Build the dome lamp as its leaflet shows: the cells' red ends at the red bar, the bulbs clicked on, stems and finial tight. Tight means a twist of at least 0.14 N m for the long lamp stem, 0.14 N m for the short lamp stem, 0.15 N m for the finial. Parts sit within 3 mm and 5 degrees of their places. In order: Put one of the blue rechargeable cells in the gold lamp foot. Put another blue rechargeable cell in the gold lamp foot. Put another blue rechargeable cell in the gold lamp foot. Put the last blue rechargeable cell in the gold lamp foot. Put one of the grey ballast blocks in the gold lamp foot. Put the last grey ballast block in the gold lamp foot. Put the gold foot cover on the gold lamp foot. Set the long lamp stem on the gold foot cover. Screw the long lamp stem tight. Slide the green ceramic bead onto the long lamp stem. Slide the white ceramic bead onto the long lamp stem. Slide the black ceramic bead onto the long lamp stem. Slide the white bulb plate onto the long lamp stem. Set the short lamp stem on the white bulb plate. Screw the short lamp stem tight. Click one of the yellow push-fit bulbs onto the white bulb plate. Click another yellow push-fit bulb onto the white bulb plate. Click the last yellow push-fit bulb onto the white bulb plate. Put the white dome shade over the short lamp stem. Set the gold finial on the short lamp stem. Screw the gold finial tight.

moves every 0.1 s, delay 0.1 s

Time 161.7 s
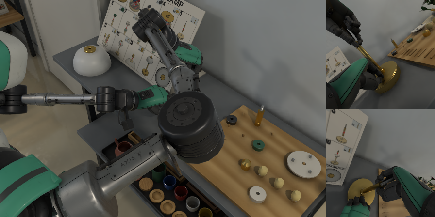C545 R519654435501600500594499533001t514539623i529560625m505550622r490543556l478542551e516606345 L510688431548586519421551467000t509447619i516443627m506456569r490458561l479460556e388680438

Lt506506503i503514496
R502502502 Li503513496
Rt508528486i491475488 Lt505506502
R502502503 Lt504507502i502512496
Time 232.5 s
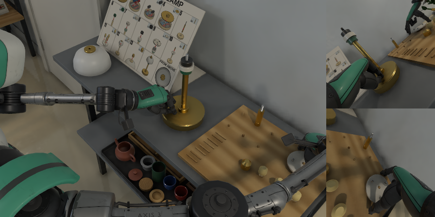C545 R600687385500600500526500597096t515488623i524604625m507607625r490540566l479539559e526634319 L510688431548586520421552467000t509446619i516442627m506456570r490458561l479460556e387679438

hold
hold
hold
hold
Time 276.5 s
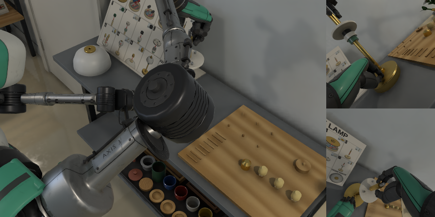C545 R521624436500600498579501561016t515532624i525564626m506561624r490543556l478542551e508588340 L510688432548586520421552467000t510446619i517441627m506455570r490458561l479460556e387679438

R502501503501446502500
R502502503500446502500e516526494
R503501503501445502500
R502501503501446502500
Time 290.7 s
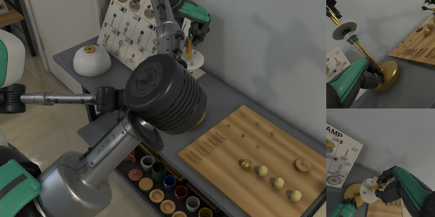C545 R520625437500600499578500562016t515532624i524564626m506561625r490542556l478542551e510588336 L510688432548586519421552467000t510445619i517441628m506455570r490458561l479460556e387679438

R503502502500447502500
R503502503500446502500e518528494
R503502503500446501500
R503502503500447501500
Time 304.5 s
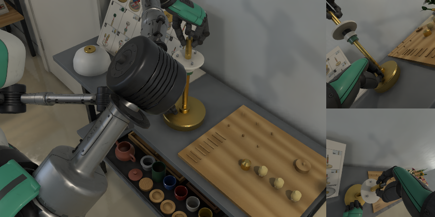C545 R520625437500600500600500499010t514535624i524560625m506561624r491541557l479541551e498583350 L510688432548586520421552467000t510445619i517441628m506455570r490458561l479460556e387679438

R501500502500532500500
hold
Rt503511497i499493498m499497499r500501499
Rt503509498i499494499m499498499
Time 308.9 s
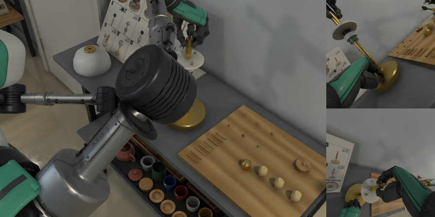C545 R520625437499600501600501507010t514535624i524561625m506559625r490541556l478541551e498584350 L510688432548586520421552467000t510445619i517441628m506455570r490458561l479460556e387679438

R502500503499524499500t503512496i499494498r500502499l500501499
R502500503499519500500
R502500503499517500500
R502500503500517500500
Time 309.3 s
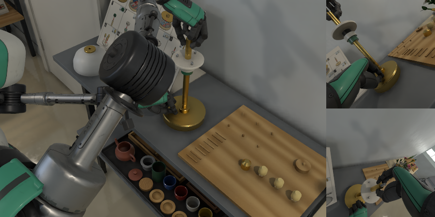C545 R520625437500600500597500476010t514535624i524561625m506559625r490543556l478542550e492586359 L510688432548586520421552467000t510445619i517441628m506455570r490458561l479460556e387679438

R501500503500516500500
R501500503499509500500
R502500503499503500500
hold
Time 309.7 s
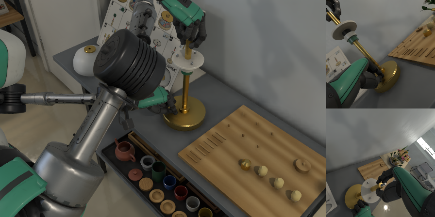C545 R520625437500600500592500462010t514536623i524561625m506560625r490543556l478542550e490589364 L510688432548586520421552467000t510445619i517441628m506455570r490458561l479460556e387679438

R502500502
hold
hold
R502500503500497500500t503506498i499496499m500497499
R502500502500492500500t501502500i500499500m500499500
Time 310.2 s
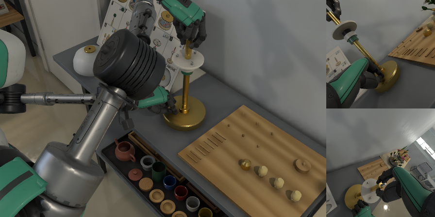C545 R520625437500600500592500462010t514536623i524561625m506560625r490543556l478542550e490589364 L510688432548586520421552467000t510445619i517441628m506455570r490458561l479460556e387679438

R503501502499475501500t500499500i500501500m500501500e513487475
R503501502499457501500t500499500i500501500m500501500
R503502500499449501500m500501500
R503502500500447501500e533501453
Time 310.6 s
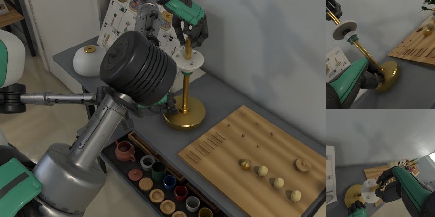C545 R520625437500600499600500507014t515533624i524562625m506561625r490543556l478542550e500584349 L510688432548586519421552467000t510445619i517441628m506455570r490458561l479460556e387679438

R503502501500447501500
R502502501500447501500t499500500e529516465
R503503501499447502500
R503503502499447502500i500499500
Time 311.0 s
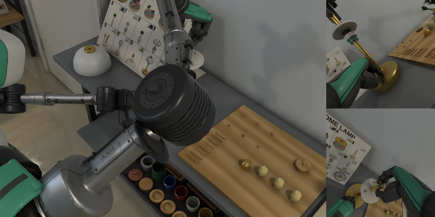C545 R520625437500600499572500570014t514533624i524563625m506562625r490543556l478542550e509588336 L510688432548586520421552467000t510445619i517441628m506455570r490458561l479460556e387679438

R504502502500447502500m500500499e518528494
R504502502500447502500e512526505
R504502503500447501500e506524520
R504502503500448501500e498519531
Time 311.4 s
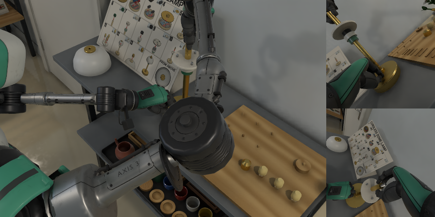C545 R521625437500600499490501599015t514533624i524563625m506562625r490543556l478542550e518601336 L510688432548586520421552467000t510445619i517441628m506455570r490458561l479460556e387678438

R503503503500453501500
R503502503500458501500
R503502502499466501500
R502502502499482500500
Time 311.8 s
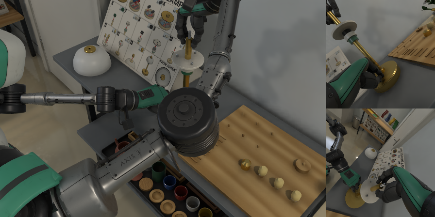C545 R521625437500600500430499571015t514533624i524563625m506562624r490543556l478542550e511606353 L510688432548586520421552467000t510445619i517441628m506455570r490458561l479460556e387679438

Ri500499499
R503502501
hold
Ri500499500
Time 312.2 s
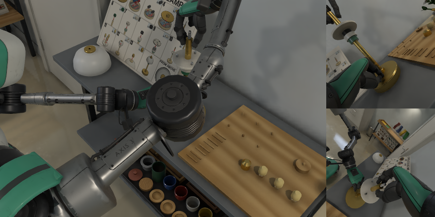C545 R521625437500600500423500564014t514533624i524562624m506562624r490543556l478542550e510606355 L510688432548586520421552467000t510445619i517441628m506455570r490458561l479460556e387679438

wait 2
Rt501503501i500502501m500497501r500497511l501497509
R502502502500501501500t501504501
R502502502500503501500t501504500m500496500r500498509
R502502502500506500500t502506498i499497499m500498499r500500502
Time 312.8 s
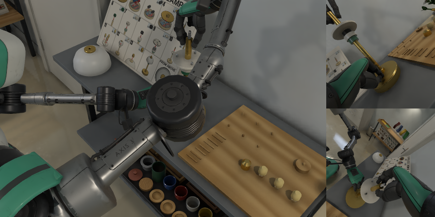C545 R521625437500600500424500565014t514534625i524564626m506561626r490540565l479539558e511606354 L510688432548586520421552467000t510445619i517441628m506455570r490458561l479460556e387679438

R502502502499511500500t503518493i499491497m500493496r500501498l500501499
R502502501500517500500t504528487i498486495m500488493r500500497l501500497
R502502501500528500500t505532485i498485495m499486493r500500497e515494467
R501501501500538500500t505532484i497485494m499485492r500500497l501500497
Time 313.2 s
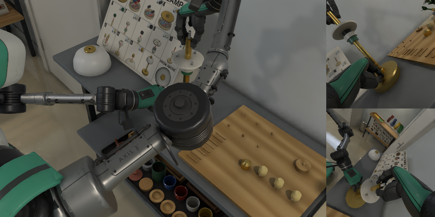C545 R522625437500600500435501576009t514536624i524561625m506560625r490541564l479539558e514606349 L510688432548586520421552467000t510445619i517441628m506455570r490458561l479460556e387679438

R500501501501542500500r500500497
R500501502501542500500m500486493r500500497l500500498e502483472
R500501502500542500500i497484494r500500497l500500498
R500501502500539500500
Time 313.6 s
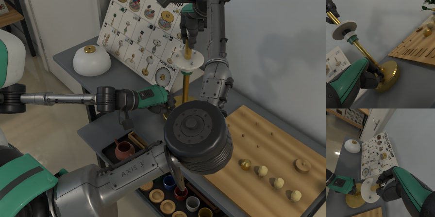C545 R521625436500600500490500599008t514538624i524561625m505559624r490540561l479539555e518601334 L510688432548586520421552467000t510446619i517441628m506455570r490458561l479460556e387678438

R501501503500525500500r500501497l500501498
R501501503500509500500
hold
R502501503r500501499l500501499
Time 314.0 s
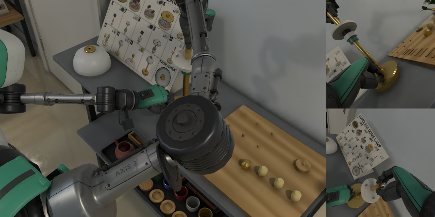C545 R521625436500600500527500596008t514538623i524562625m505559624r490541557l479540552e516596331 L510688432548586520421552467000t510445619i517441628m506455570r490458561l479460556e387678438

R502501503499503500500
R501501503499518500500e492488502
R501501503500534500500t505530485r499501499l500501499
R501501503500541499500e480476514
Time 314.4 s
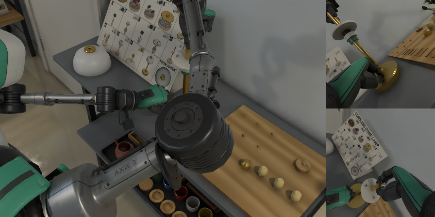C545 R521625436499600500545500590008t514538623i524562625m505559624r490542557l478541552e513591332 L510688432548586520421552467000t510445619i517441628m506455570r490458561l479460556e387679438

R501501503499543499500
R501501504499544499500
R502500504500541500500
R502500503500525500500e483492520
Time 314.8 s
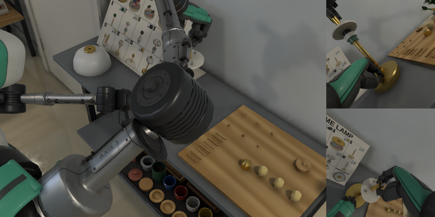C545 R520625437500600500585500552008t514538623i524562625m505559624r490542556l478542551e506585339 L510688432548586520421552467000t510445619i517441628m506455570r490458561l479460556e387679438

R503500503499509499500
hold
hold
R503500503500515500500
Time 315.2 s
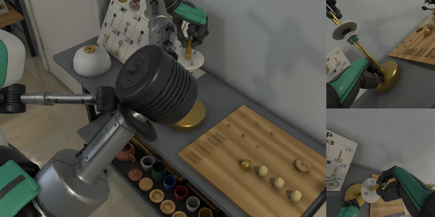C545 R520626437500600500595500532008t514538623i524562625m505559625r490542556l478542551e501583344 L510688432548586520421552467000t510445619i517441628m506455570r490458561l479460556e387679438

R503500503500531500500
R502500504500536500500
R503500503500536500500
R503500503500536500500e475512537
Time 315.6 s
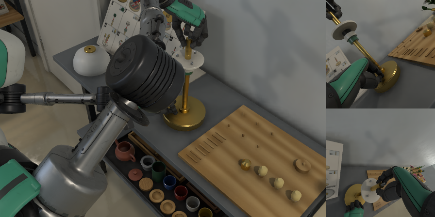C545 R520626437500600500600500496008t514538623i524562625m505559625r490542556l478542551e496584353 L510688432548586520421552467000t510445619i517441628m506455570r490458561l479460556e387679438

R503500503500534500500
R503499503500522500500
hold
hold
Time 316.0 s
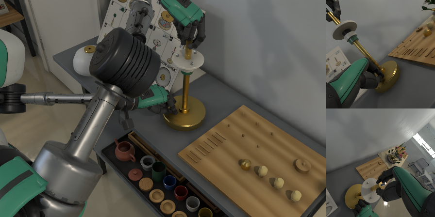C545 R520626438500600500588500453008t513538623i524562625m505559625r490542556l478542551e487590366 L510688432548586519421552467000t510445619i517441628m506455570r490458561l479460556e387679438

hold
Rt503516494i498491497m500493496
R503500502500498500500t499500500i500499500m500499500
R503500501500493500500t500499500i500501500m500501500
R502500501499486500500t500499500i500502500m500502500
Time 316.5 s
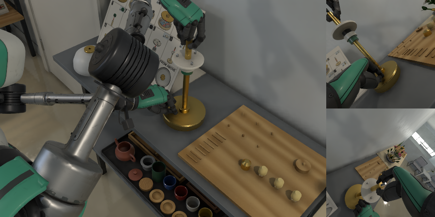C545 R520626438500600500588500453009t513537624i524562625m505559625r490542556l478542551e487590366 L510688432548586520421552467000t510445619i517441628m506455570r490458561l479460556e387679438

R503501501499470501500t500499500i500502500m500503500
R504501501499455501500i500502500e527482455
R503501500500448501500t500499499i500501500m500502500e530487450
R502502500500446501500i500499500m500500499
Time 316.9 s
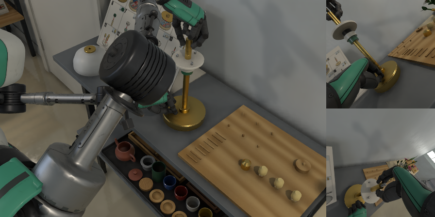C545 R520625437500600499600500504015t513533624i524565625m505562625r490542556l478542551e498583349 L510688432548586519421552467000t510445619i517441628m506455570r490458561l479460556e387678438

R503502501499446502500i500497500m500499500e532509457
R503502501499446502500t501498500m500499500r500499502l500499501
R503502501500446501500i500499500m500500501r500498503
R504503501500447501500t501498501e524527481
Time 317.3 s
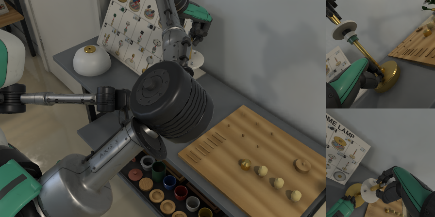C545 R520625437500600499565501576015t513533623i524563625m505562625r490542557l478541551e512590334 L510688432548586520421552467000t510445619i517441628m506455570r490458561l479460556e387679438

R504503502500447502500m501500500l500500501e518527493
R504502503500446502500r500500501l501500501e514528506
R504502503500446502500r500501501l501500501e508527519
R504502503500447502500l501500502e499521531
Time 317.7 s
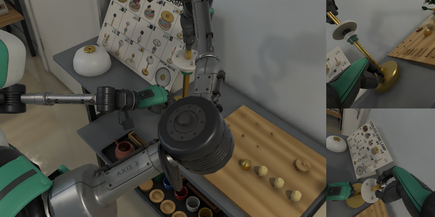C545 R521625437501600499491501600017t514531624i524563625m506563625r490540559l478541553e517601336 L510688432548586520421552467000t510446619i517441628m506455570r490458561l479460556e387678438

R503503503499452501500
R503502503500457501500l500499501
R503502503500466501500
R502503502499482501500
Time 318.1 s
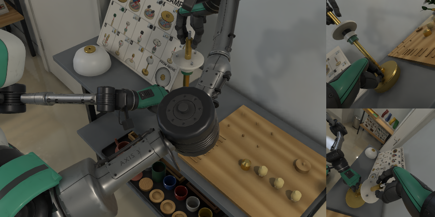C545 R521625437500600500429500571017t514531624i524563625m506563625r490541560l478540554e511606353 L510688432548586520421552467000t510445619i517441628m506455570r490458561l479460556e387679438

R502503502499495500500r500500502l500500502
Rt501499500l501499503
Rm500501500
R502501502r500500502l501499503
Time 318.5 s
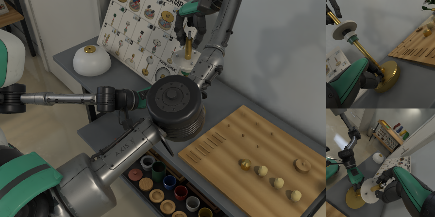C545 R521625437500600500423500564017t514531624i524563625m506563625r490541562l478539556e510606355 L510688432548586520421552467000t510445619i517441628m506455570r490458561l479460556e387679438

Rr500500502
Rr500500502
Rr500500502l500500501
Rt500504500i500496500m500496500r500499502l500500501
R502502502500501500500i500495500m500495500
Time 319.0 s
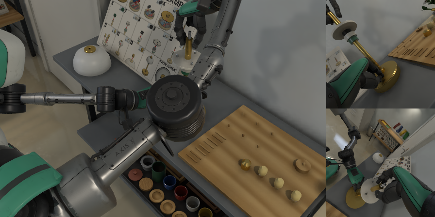C545 R521625437500600500423500564018t515530624i524563625m506564625r490541564l479539559e510606355 L510688432548586520421552467000t510445619i517441628m506455570r490458561l479460556e387679438

R502502502500502500500t500504500i500495500
R503502502500504500500i499498499m500499499
R503502502499507500500t502516495i498493497m500493497r500500498l501501499
R503502502500513500500t503528488i497487495m499488494r500500497l501500497
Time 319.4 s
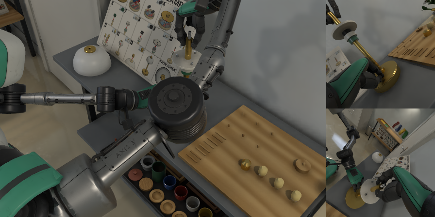C545 R521625437500600500426500567013t515533625i524560625m506561625r490540566l478539559e511606353 L510688432548586520421552467000t510445619i517441628m506455570r490458561l479460556e387679438

R503502502500520501500t504533484i497483493m499484492e512496473
R503502501500531500500r500500497l501500497
R502502501500539500500i497483493m499484492r500500497l501500497
R502502501501542500500t505531485
